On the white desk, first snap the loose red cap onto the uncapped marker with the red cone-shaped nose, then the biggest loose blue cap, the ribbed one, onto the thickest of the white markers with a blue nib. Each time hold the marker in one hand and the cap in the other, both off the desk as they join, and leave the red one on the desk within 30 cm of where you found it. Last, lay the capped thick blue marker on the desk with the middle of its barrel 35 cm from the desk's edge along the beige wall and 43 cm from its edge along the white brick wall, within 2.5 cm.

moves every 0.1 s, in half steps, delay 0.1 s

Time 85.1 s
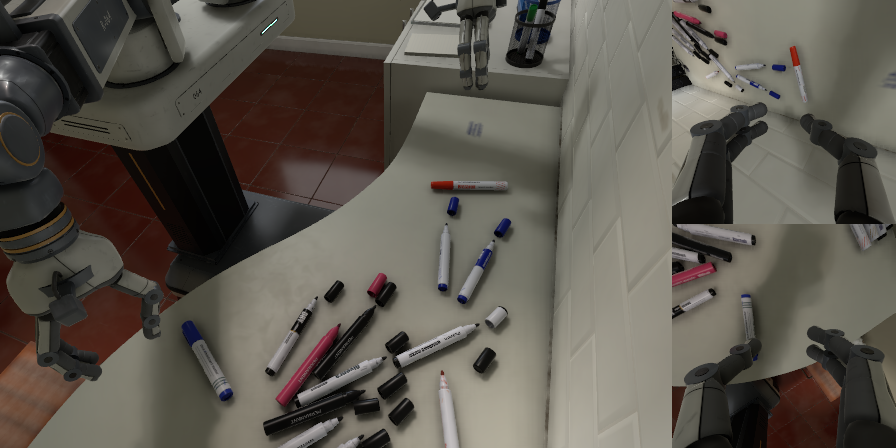C549 R429601298505597476421490440050t500466646i512533647m488533647e421543337 L550588401501582443543551574036t500527645i512474646m488474647e528539448

hold
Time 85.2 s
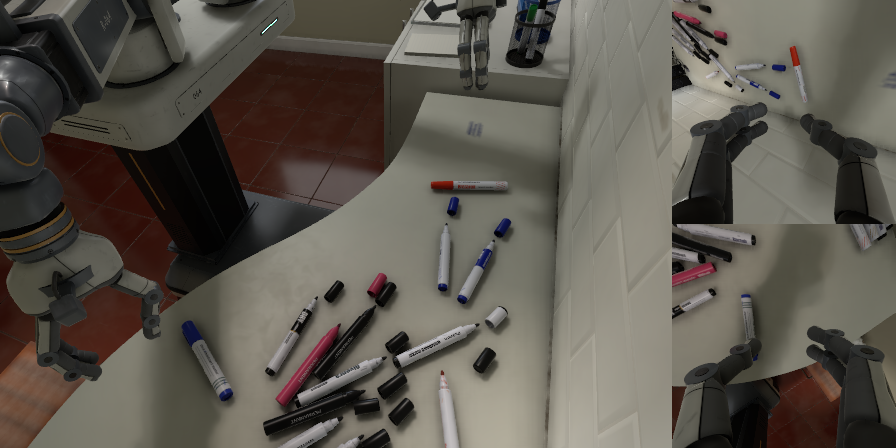C549 R429601298505597476421490440050t500466646i512533647m488533647e421543337 L550588401501582443543551574036t500527645i512474646m488474647e528539448

done
